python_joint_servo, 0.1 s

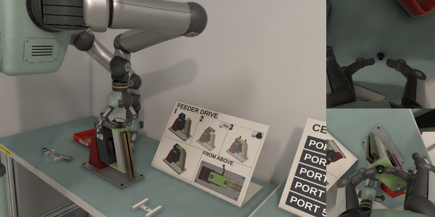R joints 90 25 -113 127 -71 -13 41, 349 -93 206, 0 0 -100, -86 51 0, 14, tips 0 -18 129, 23 78 145, 0 15 131, -23 77 145. L joints 73 5 -122 62 -53 1 7, 534 53 24, -2 -1 -100, 82 58 -2, 24, tips 0 22 129, 23 -102 129, 0 -20 131, -23 -102 129. Torso joints 866. Base. Camera -307 -938 598, 70 66 -28, 70 -71 6
right.servo_j([1.576, 0.428, -1.965, 2.215, -1.248, -0.232, 0.713])
right.gripper.move(0.014)
right.move_thumb(0.000, -0.018, 0.129)
right.move_index(0.023, 0.078, 0.145)
right.move_middle(0.000, 0.015, 0.131)
right.move_ring(-0.023, 0.077, 0.145)
left.servo_j([1.282, 0.085, -2.131, 1.074, -0.919, 0.023, 0.117])
left.gripper.move(0.024)
left.move_thumb(0.000, 0.022, 0.129)
left.move_index(0.023, -0.102, 0.129)
left.move_middle(0.000, -0.020, 0.131)
left.move_ring(-0.023, -0.102, 0.129)
torso.move(0.866)
base.move(0.000, 0.000, 0.000)

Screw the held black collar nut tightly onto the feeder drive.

right.servo_j([1.574, 0.427, -1.966, 2.213, -1.247, -0.233, 0.714])
right.gripper.move(0.012)
left.move_thumb(0.000, 0.021, 0.129)
left.move_index(0.023, -0.102, 0.130)
